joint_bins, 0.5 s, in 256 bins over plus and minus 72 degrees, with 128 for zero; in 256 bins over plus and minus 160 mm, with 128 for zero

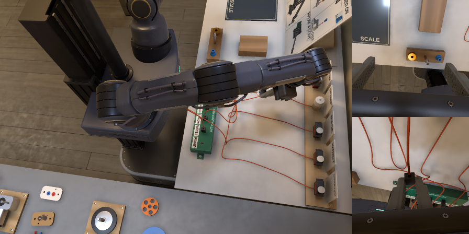R joints -9 65 14 59 -16 91 14, 495 -33 117, -50 7 -87, 21 -96 -19, 15. L joints 3 3 -1 104 -21 73 3, 378 305 281, 0 0 -100, 0 -100 0, 110. Torso joints 530. Base. Camera 421 -554 1009, -21 40 -89, 97 17 -15

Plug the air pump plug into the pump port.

129 122 131 129 127 127 120 0 128 128 128 128 128 128 128 255 128 128 128 128
